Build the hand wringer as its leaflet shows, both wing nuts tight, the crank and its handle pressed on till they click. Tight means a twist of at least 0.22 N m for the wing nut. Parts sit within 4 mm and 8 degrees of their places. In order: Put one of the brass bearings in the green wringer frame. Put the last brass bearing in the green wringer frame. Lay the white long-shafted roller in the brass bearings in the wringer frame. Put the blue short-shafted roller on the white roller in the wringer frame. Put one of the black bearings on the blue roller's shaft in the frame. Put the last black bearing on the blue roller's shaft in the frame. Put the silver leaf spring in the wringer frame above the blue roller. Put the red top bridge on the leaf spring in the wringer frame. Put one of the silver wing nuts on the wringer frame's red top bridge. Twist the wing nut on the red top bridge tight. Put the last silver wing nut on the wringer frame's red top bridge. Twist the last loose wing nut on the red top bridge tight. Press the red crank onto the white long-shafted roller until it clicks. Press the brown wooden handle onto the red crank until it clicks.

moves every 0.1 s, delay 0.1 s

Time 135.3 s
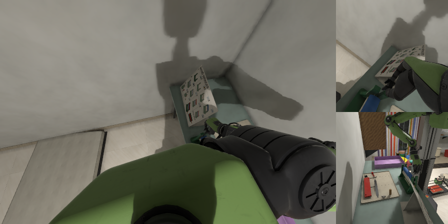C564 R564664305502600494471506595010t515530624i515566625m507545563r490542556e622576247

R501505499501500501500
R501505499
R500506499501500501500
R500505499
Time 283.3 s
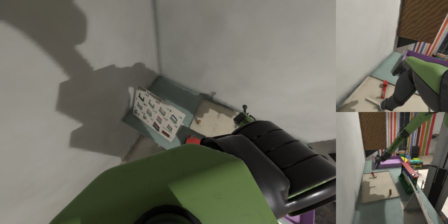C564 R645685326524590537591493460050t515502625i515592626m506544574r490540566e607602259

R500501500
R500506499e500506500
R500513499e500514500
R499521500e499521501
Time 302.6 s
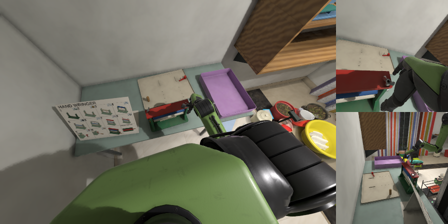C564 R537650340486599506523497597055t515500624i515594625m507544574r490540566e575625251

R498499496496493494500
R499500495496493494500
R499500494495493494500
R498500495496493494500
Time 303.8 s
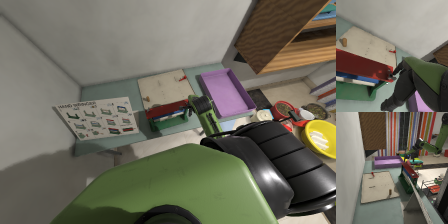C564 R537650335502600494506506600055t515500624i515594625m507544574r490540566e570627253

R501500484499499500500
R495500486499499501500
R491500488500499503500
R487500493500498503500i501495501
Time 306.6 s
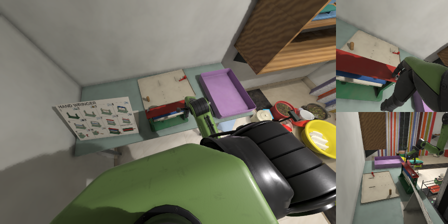C564 R531650334496600494504506600051t515500624i516587626m507544574r490540566e564628252

R515500504500501496500i499508499
R515500497500502497500i499507499
R513500491500502498500i498505499
R509500487
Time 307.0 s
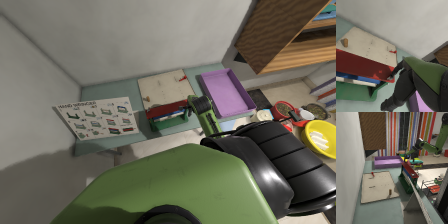C564 R536650335501600494506506600056t515500624i518596625m507544574r490540566e569627253

R504500485500500499500i497498500
R498500485500499501500i497496500
R493500487500499502500i497494501
R488499491500498503500i498492501
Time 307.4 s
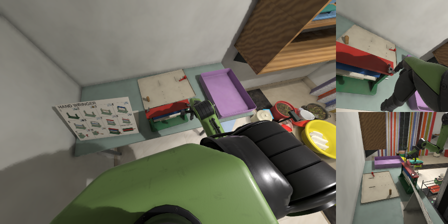C564 R538651329501600494505506600058t514500624i515601624m507544574r490540566e573625247

R485500496500498503500i500491502
R485500503500499503500i502492502
R486500509500499502500i503494502
R490500514i503497501
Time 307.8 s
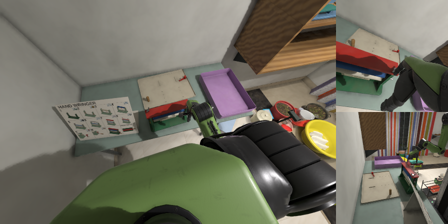C564 R533651328496600494503506600054t514500624i512593625m507544574r490540566e567627246

R495501517500500500500i503500500
R500501516500501499500i503504500
R506501514500501498500i502507499
R511501511500501497500i500509499
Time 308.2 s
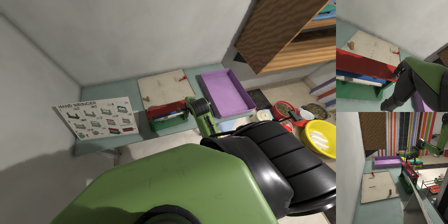C564 R531650334496600494504506600050t515500624i516585626m507544574r490540566e564628251

R514501506500502496500i499510499
R515500498500502497500i498508499
R514500492500501498500
R510500487i498502499
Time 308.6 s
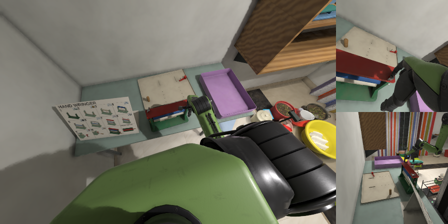C564 R536651335501600494506506600056t515500624i518596626m507544574r490540566e569627253

R505500485i497499499
R499500485499499501500i497496500
R493499487499499502500i497494501
R489499491500499503500i499492502
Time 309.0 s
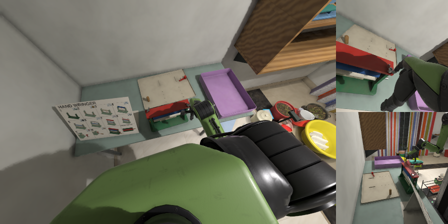C564 R538651329501600494505506600058t514500624i515602624m507544574r490540566e572625248

R486500495500498504500i500491502
R484500502500498503500i502491502
R485500508500499503500i503493501
R489501513i503496501
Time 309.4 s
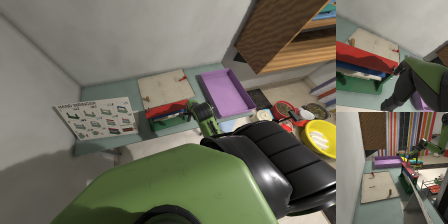C564 R533651328497600494503507600054t514500624i512593625m507544574r490540566e567627246

R494501517i503500500
R500501517500500499500i503503500
R505501515500501498500i503506500
R505501510i501508500
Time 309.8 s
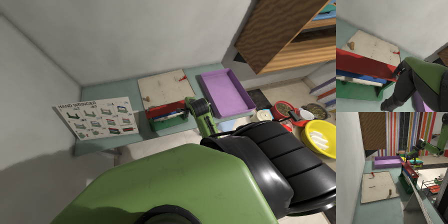C564 R531651334496600494504506600051t515500624i516586626m507544574r490540566e564628251

R503500505500500499500i499509499
Ri499507499
Ri498507498
R500500501
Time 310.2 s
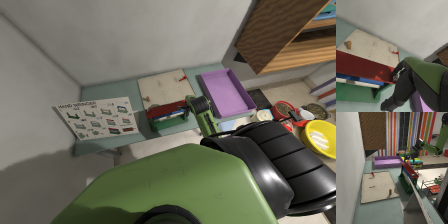C564 R532651336498600494504506600054t515500624i517593626m507544574r490540566e565628253

R500500501i497505499
R501500501
R504500502i498502499
R505500502500501499500i499500500
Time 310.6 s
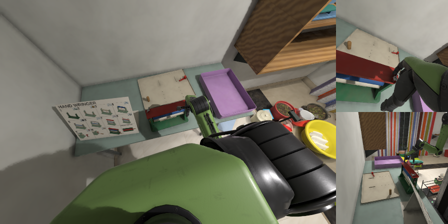C564 R532651336498600494504506600056t515500624i515597625m507544574r490540566e565628253

R505500502500501499500i499499500
R506500501500501499500i499499500
R506500500500501499500i499498500
R506500499500501499500
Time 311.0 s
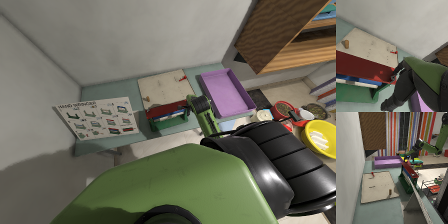C564 R534651337499600494505506600056t514500624i515596625m507544574r490540566e567628254

R506500498
R505500497500501499500i499498500
R505500497
R505500496500500499500
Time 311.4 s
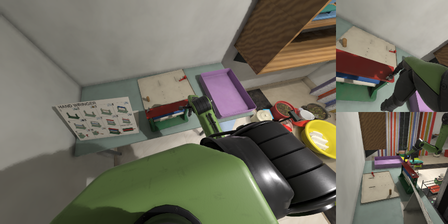C564 R536651336500600494506506600055t514500624i515596625m507544574r490540566e569627253

R505499496500500499500i499498500
R504499496
R503500495i499497500
R502500495
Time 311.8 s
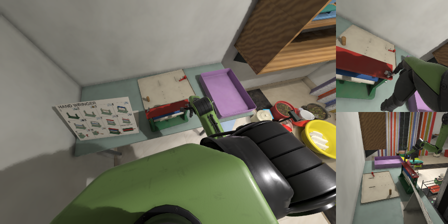C564 R538651334502600494506505600055t514500624i515596625m507544574r490540566e571626252

R502500494
R502500494i499497501
R501499494
R500499494i500496501
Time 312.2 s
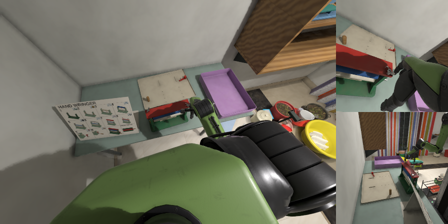C564 R539651332502600495507505600055t514500624i514596625m507544574r490540566e573625250

R499500494i501495501
R499500494500499500500
R498500494
R497500495500500501500i501495501
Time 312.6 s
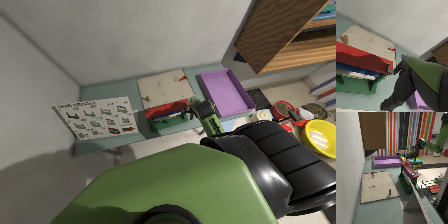C564 R539651330501600494506506600055t514500624i514595625m507544574r490540566e573625248

R496500495500500501500
R495500495500499501500i501494501
R495500496500499501500
R494500496i502493501
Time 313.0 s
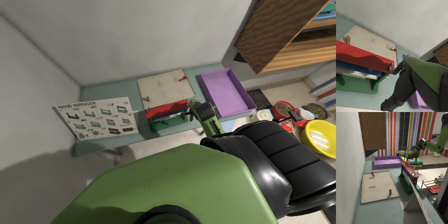C564 R537651328500600494505506600056t514500624i514596625m507544574r490540566e572625246

R493500496500499501500
R499499499500500500500i504492501
hold
Ri504492501
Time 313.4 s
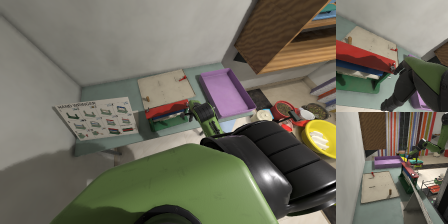C564 R537651327499600494506506600055t514500624i514595625m507544574r490540566e572625245

R498500500
Ri503495501
hold
hold
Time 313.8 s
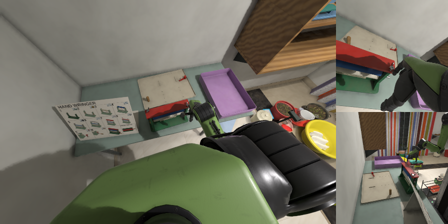C564 R537651328499600494506506600054t515500624i515593625m507544574r490540566e572625246

R497500499i502496502
R495500499
R494499499i502496501
R494499500500499500500
R493500500
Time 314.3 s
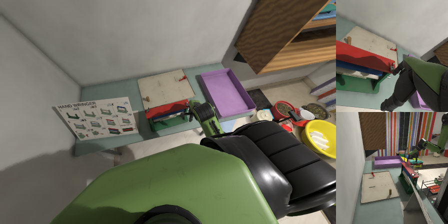C564 R536651327499600494506506600055t515500624i514594626m507544574r490540566e571625246

R492500499500498501500i504496501
R492500499
R492500499i505496501
R491500499i506496501
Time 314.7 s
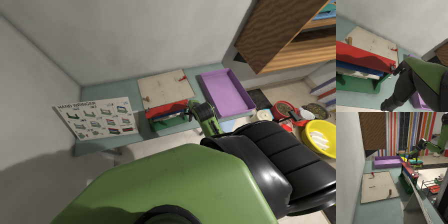C564 R535651327498600494505507600054t515500624i513594625m507544574r490540566e570626246

R491499499500498501500i507496501
R491499500
Ri508496501
hold
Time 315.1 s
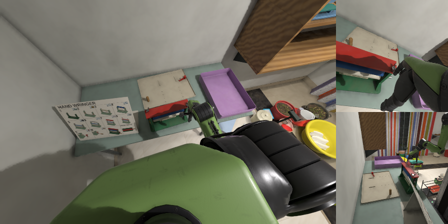C564 R534651327497600493506507600054t515500624i513594625m507544574r490540566e569626245

hold
R496500500500498499500i509497502
R499500500501498498500
R501499500i508497501
